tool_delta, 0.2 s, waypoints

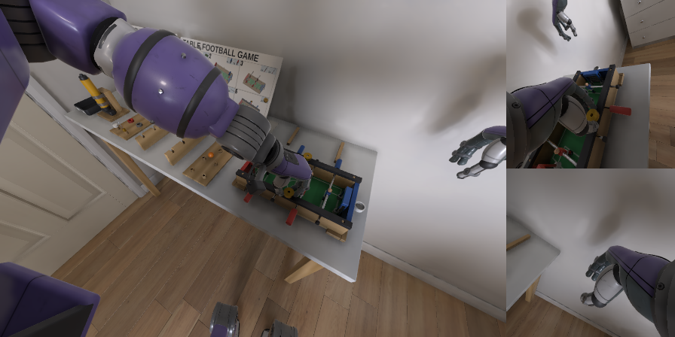R 488 306 249, 0 100 0, 50 0 87, 34, tips 15 22 124, 23 72 126, 6 72 126, -10 40 66. L 90 373 221, 0 100 1, -98 0 -21, 20, tips 13 -30 124, 24 -65 126, 6 -64 125, -10 -41 60. Base. Head 14 52. Camera 1235, 0 78 62, 100 0 0

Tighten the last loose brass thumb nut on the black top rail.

R500500500499500500499t500501500i500500499m500500499r500500499 L503500499499501475503t501502500i500498500m500498500r500500500 B500500500
